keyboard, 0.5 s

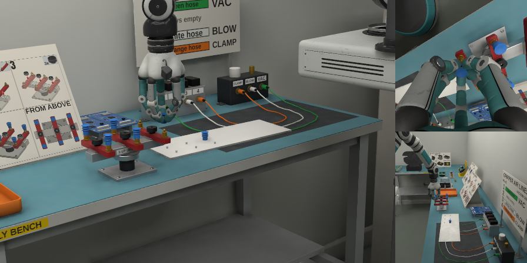R -89 382 1470, 0 100 0, -71 -1 70, 13, tips 0 -14 146, 14 -5 146, 9 12 146, -8 12 147, -13 -4 147. Camera 1399, -1 28 96, 100 3 0

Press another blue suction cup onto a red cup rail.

> f18 k1 j1 x13
